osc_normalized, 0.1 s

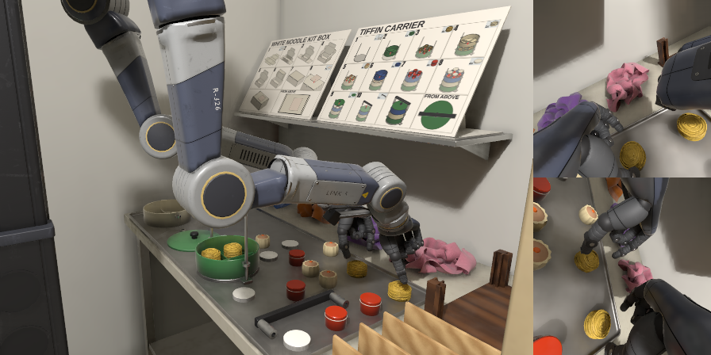R 541 -225 868, 22 -26 -94, 77 64 0, 32, tips 15 14 124, 15 79 125, 6 44 74, -10 41 66, -21 40 59. L 541 -103 868, 0 -26 -97, -100 0 0, 37, tips 15 -11 124, 15 -83 125, 6 -43 75, -10 -40 66, -21 -39 59. Base. Camera -103 -690 1240, 54 81 -23, 83 -55 0

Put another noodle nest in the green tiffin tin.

[0.000, 0.000, 0.000, 0.000, 0.000, 0.000, 0.31, 0.000, 0.000, 0.000, 0.000, 0.000, 0.000, 0.000, 0.000, 0.000, 0.000, 0.000, 0.000, 0.000, 0.000, 0.000, -0.003, 0.006, -0.001, 0.000, 0.000, 0.000, 0.23, 0.000, 0.000, 0.000, 0.000, 0.000, 0.000, 0.000, 0.000, 0.000, 0.000, 0.000, 0.000, 0.000, 0.000, 0.000, 0.000, 0.000, 0.000]
